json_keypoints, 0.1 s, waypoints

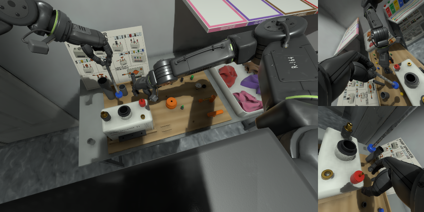R 445 -30 193, 0 0 -100, 64 77 0, 46, tips 12 10 104, 20 68 105, 5 68 105, -9 34 56, -18 33 50. L 462 66 395, 0 -4 -100, -19 98 -4, 0, tips 12 -34 104, 20 -49 106, 5 -44 105, -9 -35 47, -18 -35 42. Base. Head -15 61. Camera 118 -17 682, 46 -13 -88, -26 -97 0
{"right": {"points": [445.6, -30.6, 312.7, 424.4, -55.7, 192.7, 466.3, -4.9, 192.7], "thumb": [12.0, 10.0, 104.2], "index": [20.2, 68.3, 105.0], "middle": [5.1, 68.5, 105.4], "ring": [-8.7, 33.5, 55.7], "little": [-18.2, 33.2, 49.6]}, "left": {"points": [462.2, 70.5, 515.3, 460.5, 76.0, 395.0, 464.2, 56.4, 395.7], "thumb": [12.1, -34.2, 104.1], "index": [20.0, -49.3, 105.5], "middle": [4.8, -44.3, 104.6], "ring": [-8.9, -35.5, 46.7], "little": [-18.4, -35.2, 42.5]}, "base": [0.0, 0.0, 0.000], "head": [-0.264, 1.068]}

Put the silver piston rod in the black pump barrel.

{"right": {"points": [445.6, -29.8, 312.7, 424.2, -55.7, 192.9, 466.6, -4.8, 192.6], "thumb": [12.1, 9.4, 104.1], "index": [19.7, 67.6, 104.9], "middle": [5.1, 68.4, 105.5], "ring": [-8.7, 34.4, 55.0], "little": [-18.0, 33.2, 49.6]}, "left": {"points": [399.7, 69.0, 530.3, 398.7, 77.2, 410.2, 402.3, 57.6, 410.5], "thumb": [14.1, -42.6, 101.1], "index": [18.7, -42.4, 103.4], "middle": [4.8, -42.9, 103.7], "ring": [-8.2, -34.8, 47.3], "little": [-18.1, -35.2, 42.3]}, "base": [-0.3, 0.1, -0.001], "head": [-0.256, 1.052]}
